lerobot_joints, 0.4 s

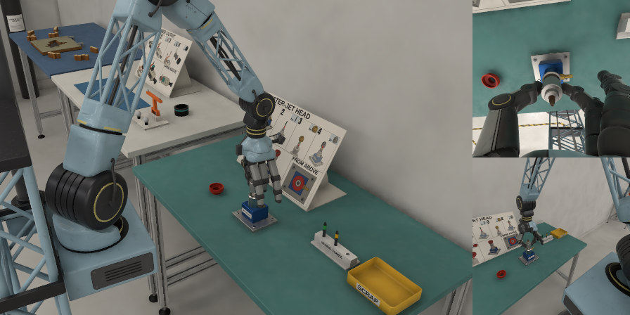R joints -32 27 -19 121 15 34 94, 584 154 936, 0 0 -100, -3 -100 0, 30, tips 0 -27 175, 30 94 176, 0 26 177, -30 95 176. Torso joints 506. Camera -50 -953 1734, 40 78 -48, 89 -46 0
{"j1.pos": -32.4, "j2.pos": 27.3, "j3.pos": -19.1, "j4.pos": 120.8, "j5.pos": 15.3, "j6.pos": 34.2, "j7.pos": 94.5, "grip.pos": 20, "thumb_x.pos": 0.0, "thumb_y.pos": -26.8, "thumb_z.pos": 175.3, "index_x.pos": 30.3, "index_y.pos": 94.5, "index_z.pos": 176.2, "middle_x.pos": 0.0, "middle_y.pos": 26.3, "middle_z.pos": 177.0, "ring_x.pos": -30.3, "ring_y.pos": 94.8, "ring_z.pos": 176.1, "t1.pos": 505.6}

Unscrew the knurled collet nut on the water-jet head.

{"j1.pos": -31.5, "j2.pos": 27.1, "j3.pos": -18.1, "j4.pos": 120.7, "j5.pos": 14.4, "j6.pos": 34.2, "j7.pos": 91.1, "grip.pos": 10, "thumb_x.pos": 0.0, "thumb_y.pos": -0.6, "thumb_z.pos": 164.6, "index_x.pos": 30.3, "index_y.pos": 95.2, "index_z.pos": 176.1, "middle_x.pos": 0.0, "middle_y.pos": -11.7, "middle_z.pos": 159.8, "ring_x.pos": -30.3, "ring_y.pos": 94.4, "ring_z.pos": 176.2, "t1.pos": 505.6}
